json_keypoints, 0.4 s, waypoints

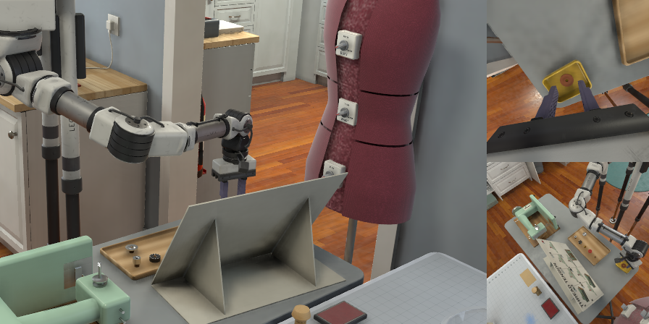R 373 537 54, 0 0 -100, 9 -100 0, 39. Base. Camera 2052 -250 901, -84 41 -37, 41 91 7
{"arm": {"points": [372.6, 536.7, 173.5, 370.3, 566.5, 53.6, 375.4, 507.5, 53.5]}, "base": [0.0, 0.0, 0.000]}

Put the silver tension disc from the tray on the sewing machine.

{"arm": {"points": [394.6, 481.2, 206.3, 396.4, 510.5, 86.3, 392.4, 451.4, 86.4]}}
